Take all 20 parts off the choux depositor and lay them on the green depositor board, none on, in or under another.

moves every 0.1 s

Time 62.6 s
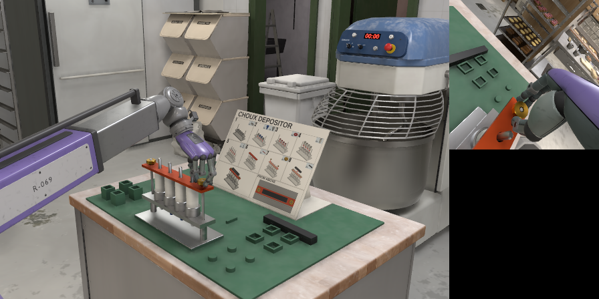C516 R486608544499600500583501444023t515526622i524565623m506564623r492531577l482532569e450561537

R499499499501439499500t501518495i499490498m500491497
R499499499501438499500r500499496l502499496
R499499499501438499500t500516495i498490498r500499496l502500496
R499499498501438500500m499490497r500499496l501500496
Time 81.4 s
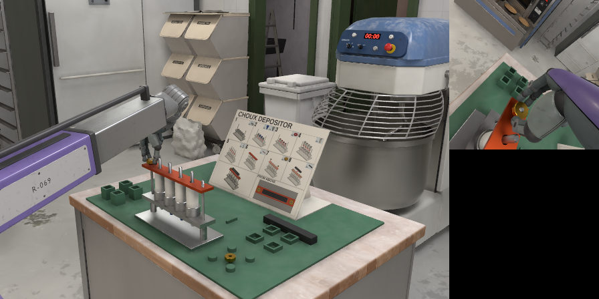C516 R444609592500600500434500575028t516525621i524569623m506569622r492529566l483531557e454562550

R500498498499544500500t499497500
R500498497500558500500t500498500
R499499498501561499500i500502500m500501500r500500503l500500502
R499499499501561499500m500502500r500500505l500499506
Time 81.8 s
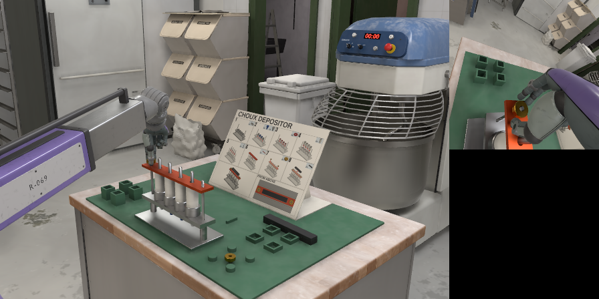C516 R444609591499600499496501600034t515523621i524572623m506571622r492528566l483531557e439562541

R499498499501561499500r499502508l500499508
R500497499501562499500m500501501r499501505l499501510
R500497499501562499500r500501503
R500498499500562498500r500501503
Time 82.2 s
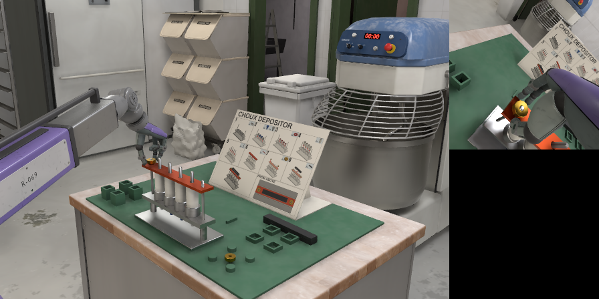C516 R444609591498600500571501570035t515523621i524573623m506573623r492530575l482531567e421562545

R500498500499562498500r500501503
R500498500499563499500l500501502
R500498499499563499500t500501501i500498500m500498500l500501502
R500499499499562499500t500504501i500494500m500494500
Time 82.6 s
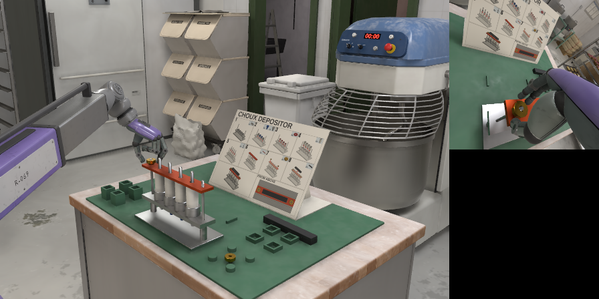C516 R444609591499600501600502494035t515523622i524573623m506572623r492531578l482532570e412561564

R500499499499558499500
R500499499499539499500t500505500i500495500
R500498499t500504499i499497500m500498499l501500500
Rt500509497i499495499m500495498r500500497l501500498
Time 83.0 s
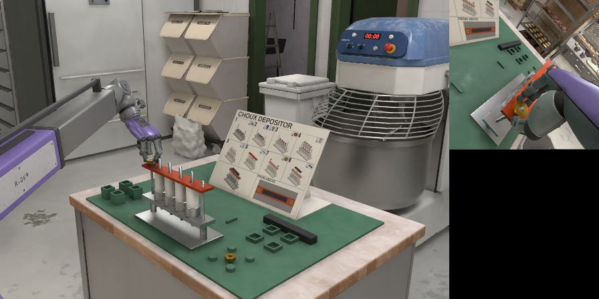C516 R444609592500600501582500443026t515527622i524567623m506568623r492531578l481532570e414561579

Rt501514495i499493498m500492497r500499496l502499496
Rt501514495i499493498r500499496
R500498498500488500500t501514495i499492498m500492497r500499496l502499496
R500498498500467500500r500499496l501499496
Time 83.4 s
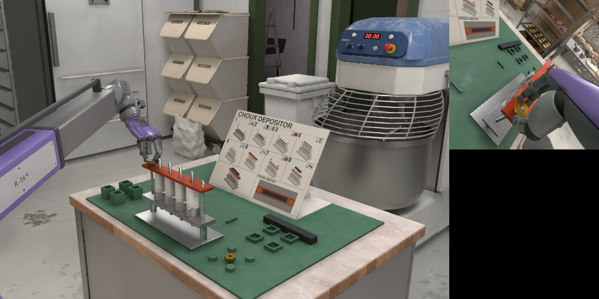C516 R444609592500600500582500443023t515528621i524567623m506567623r492530574l483531566e414561578

R500498498500449500500r500499496l501499496
R500498498500442500500t501514496r500499496l501500496
R500498499501440500500r500499496l501500497
R500498499501440500500r500499496l501500497
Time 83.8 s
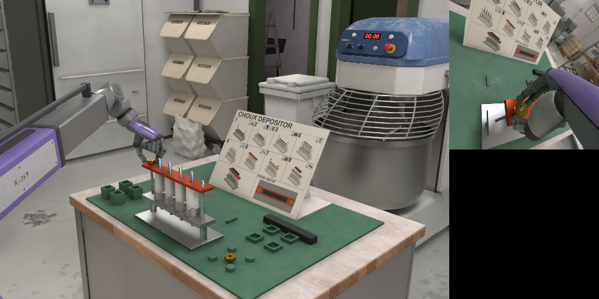C516 R444609591499600499599501516023t515528621i524566623m506566622r492529569l484530560e412561559

R500498498501440500500r500499496
R500498498502440500500
R499498499502441500500r500500497l500501499
R500498499502441500500
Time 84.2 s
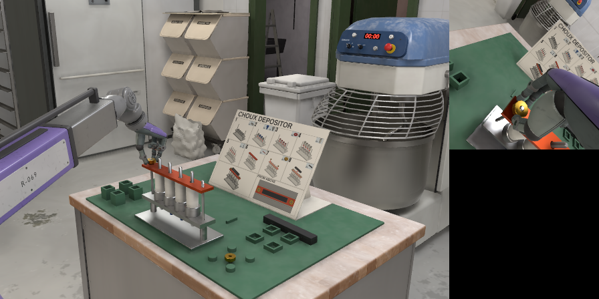C516 R444609591500600499557501582023t515528621i524566623m506566622r492528566l484530558e424562543

R500498499501440501500
R500498499501440501500
R500498499501440501500r499501498
R500498499501440502500
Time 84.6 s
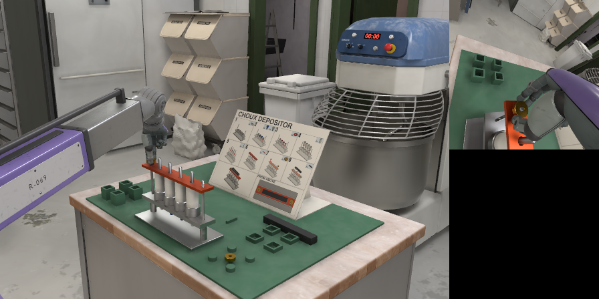C516 R444609591501600499479501598023t515528622i524566623m506566622r492528565l483531557e442561542

R500498499501451502500t501507498i499496499m500496499r500500499
R500498499501470502500t500501500i500501500m500501500r500499501
R499498498500486501500t499500500
R499498498500494501500t499500500i500501500m500502500
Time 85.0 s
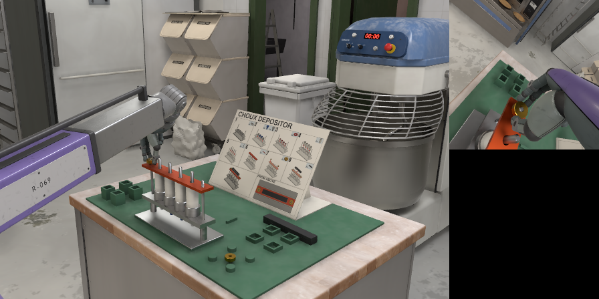C516 R444609591500600500437500578026t516526622i524567623m506567622r492528566l483531557e453561549

R500498499500495501500i500501500
R500499499500495501500t500500499i500502500m500502500
R500499499500509500500t500497499i500504500m500504500
R500499498500533500500t500497499i500503500
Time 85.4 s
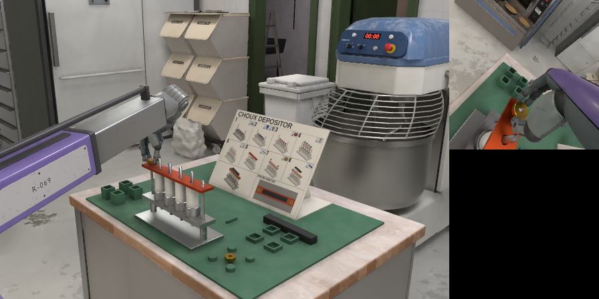C516 R444609592500600500436500577030t516525622i524569623m506569622r492528566l483531557e453561550

R500498497500552500500t500497500
R499498498500560500500t500499500m500501500
R499498499500562499500i500501500m500501500r500502505l499501504
R499498499501562499500r500501506l499500508
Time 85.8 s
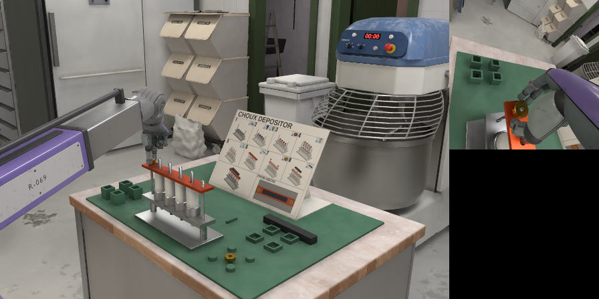C516 R444609591499600499506501600034t515522621i524571623m506572622r492528567l483531558e437562541

R500498499501561499500i500501500m500501500l500499508
R500498499501561499500i500501500r499502507l500501508
R500498499500561498500l500501506
R500498499500562498500
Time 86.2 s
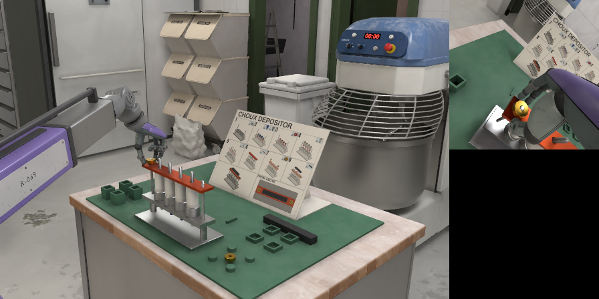C516 R444609591498600500570501571035t515522621i524572623m506573623r492530575l482531567e419562546

R500498500499562499500r500501501
R500498500499562499500l500501502
R500498499499562499500t500502500i500499500m500497500
R500498499499562499500t500504500i500497500m500496500
